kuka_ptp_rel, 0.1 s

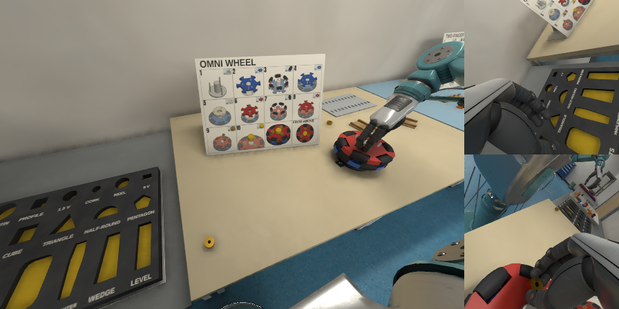R joints 21 109 -20 80 148 -94 -110, 365 -521 90, -1 2 -100, -4 100 3, 14, tips 15 32 124, 24 61 125, 7 60 125. L joints -29 79 84 130 111 -88 1, 363 360 173, 0 0 -100, -82 58 0, 31, tips 15 -24 125, 24 -70 126, 6 -70 125. Torso joints 177. Base. Head -23 44. Camera 202 -32 382, 66 -27 -70, -38 -92 0

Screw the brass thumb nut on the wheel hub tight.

R: PTP_REL {A1 6.38, A2 3.21, A3 -7.84, A4 4.53, A5 2.28, A6 8.10, A7 6.50}
R: GRIP(0.0)
L: PTP_REL {A1 0.03, A2 -0.03, A3 0.05, A4 0.08, A5 0.02, A6 -0.03, A7 0.06}
L: GRIP(31.2)
